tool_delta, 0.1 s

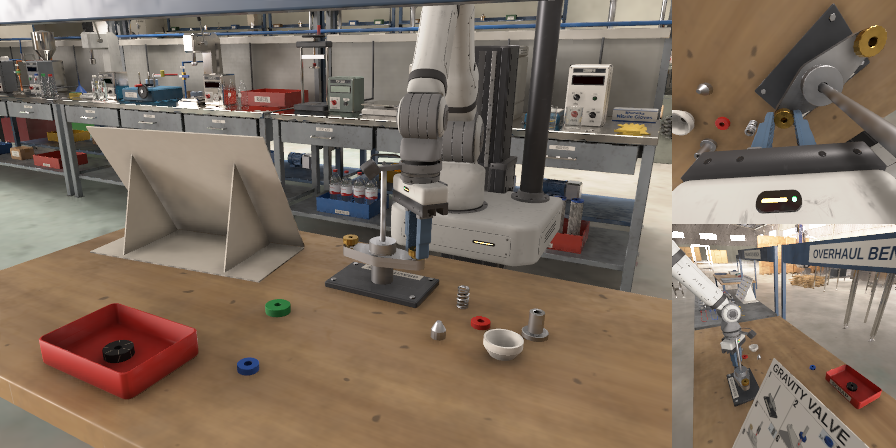R 136 334 877, 0 100 0, -33 0 94, 27. Base. Camera 420, 0 31 95, 100 1 0

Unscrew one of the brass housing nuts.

R500500499500500500515 B500500500
